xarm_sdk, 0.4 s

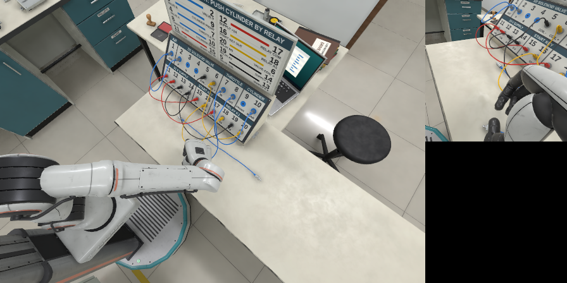R 454 -142 68, -30 28 -91, 77 63 -6, 7, tips 25 46 155, 25 87 157, 9 62 105, -14 57 94, -30 56 85. Base. Camera 385 -414 892, 24 26 -93, 65 -76 -5
arm.set_servo_cartesian([454.3, -141.7, 68.1, -176.0, -24.2, 127.6])
arm.set_gripper_position(44)
arm.move_thumb(24.5, 46.4, 154.9)
arm.move_index(25.2, 87.4, 156.5)
arm.move_middle(9.1, 62.0, 105.0)
arm.move_ring(-14.4, 57.4, 93.9)
arm.move_little(-30.1, 55.7, 84.7)
base.move(0.0, 0.0, 0.0)

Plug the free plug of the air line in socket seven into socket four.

arm.set_servo_cartesian([450.7, -145.1, 19.3, -177.5, -26.6, 132.1])
arm.move_thumb(24.2, 46.1, 154.7)
arm.move_index(25.1, 87.1, 156.2)
arm.move_middle(8.3, 62.6, 104.6)
arm.move_ring(-14.4, 57.8, 94.0)
arm.move_little(-29.8, 55.8, 84.9)
base.move(0.1, 0.1, 0.0)
